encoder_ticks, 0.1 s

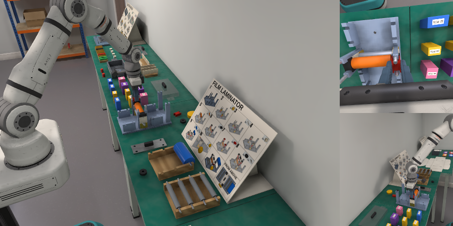R joints -29 40 100 0 41 35, 548 265 109, 0 0 -100, 11 99 0, 18. Torso joints 537. Base. Camera 205 -889 789, 35 76 -55, 90 -43 -3
1723,2502,3181,2048,2509,2441,18,537,0,0,2048

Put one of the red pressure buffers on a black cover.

1723,2506,3181,2048,2504,2442,10,537,0,0,2048
